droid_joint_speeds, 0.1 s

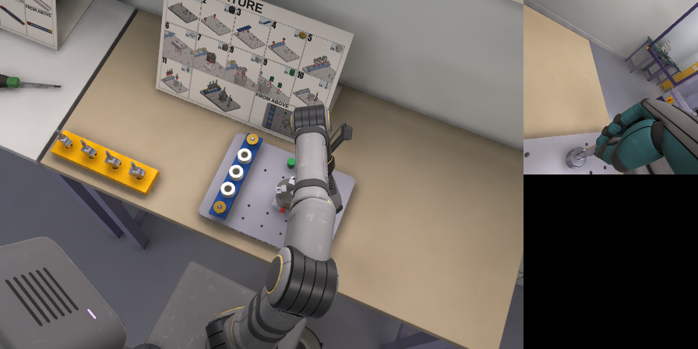R joints 47 21 63 103 -34 102 159, 375 -37 106, 1 1 -100, -71 -71 -1, 0, tips 14 32 103, 19 41 103, 2 48 107. Torso joints 475. Base. Camera 9 -63 1126, 34 16 -93, 44 -90 1

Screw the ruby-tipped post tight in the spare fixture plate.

[-0.04, 0.03, -0.03, -0.03, -0.02, 0.01, 0.00, 0.47, -0.006, -0.021, 0.002, 0.002, 0.017, 0.003, 0.002, -0.010, -0.011, 0.000, 0.000, 0.000, 0.00]
